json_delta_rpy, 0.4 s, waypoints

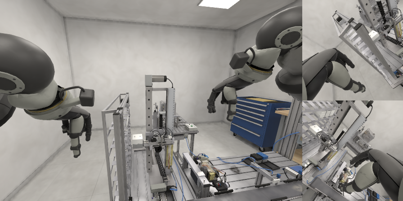R 483 -261 486, 0 1 -100, 100 1 0, 52, tips 13 9 106, 20 73 106, 5 75 105, -8 34 54, -18 33 49. L 484 118 426, 2 -2 -100, -100 0 -2, 30, tips 13 -7 107, 13 -64 106, 5 -36 62, -8 -34 54, -18 -32 49. Head -9 12. Camera 218 -14 585, 97 -15 -20, -15 -99 0

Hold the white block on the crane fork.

{"right": {"position": {"x": 14.5, "y": 21.4, "z": -3.0}, "rotation": {"roll": 0.5, "pitch": -0.1, "yaw": 1.4}, "grip": 0.82, "thumb": {"thumb_x": 0.0, "thumb_y": -9.1, "thumb_z": -1.2}, "index": {"index_x": 0.0, "index_y": 5.2, "index_z": -0.3}, "middle": {"middle_x": 0.0, "middle_y": 3.3, "middle_z": 0.0}, "ring": {"ring_x": 0.4, "ring_y": 0.0, "ring_z": 1.2}, "little": {"little_x": 0.2, "little_y": 0.0, "little_z": 1.1}}, "left": {"position": {"x": -16.8, "y": -30.7, "z": -22.5}, "rotation": {"roll": -2.6, "pitch": -1.8, "yaw": -0.3}, "grip": 0.46, "thumb": {"thumb_x": 0.1, "thumb_y": 4.5, "thumb_z": -1.7}, "index": {"index_x": -0.3, "index_y": -8.1, "index_z": -0.5}, "middle": {"middle_x": 0.0, "middle_y": -0.4, "middle_z": 1.2}, "ring": {"ring_x": 0.0, "ring_y": 0.0, "ring_z": 1.7}, "little": {"little_x": 0.6, "little_y": 0.0, "little_z": 0.9}}, "head": {"pan": 0.0, "tilt": 0.1}}
